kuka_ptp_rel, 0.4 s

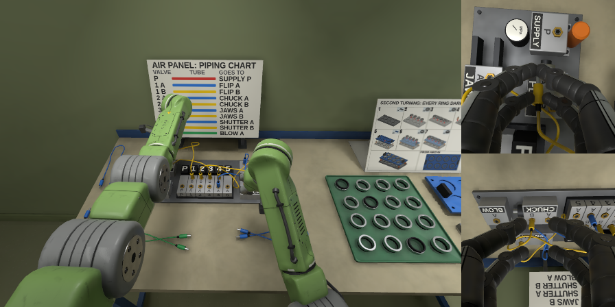R joints -20 -18 66 83 43 -136 -23, 521 -79 177, 42 0 -91, 0 100 0, 22, tips 19 -19 147, 18 19 146, -18 20 147, -18 -19 146. L joints -3 64 2 24 10 -113 -139, 705 282 110, -1 45 -89, 100 3 0, 0, tips 18 4 148, 18 -8 148, -18 -11 147, -18 12 147. Torso joints 771. Base. Head 0 46. Camera 116 0 739, 70 0 -72, 0 -100 0

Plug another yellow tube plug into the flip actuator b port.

R: GRIP(22.3)
L: PTP_REL {A1 3.69, A2 3.64, A3 -0.48, A4 -3.70, A5 9.07, A6 1.43, A7 1.29}
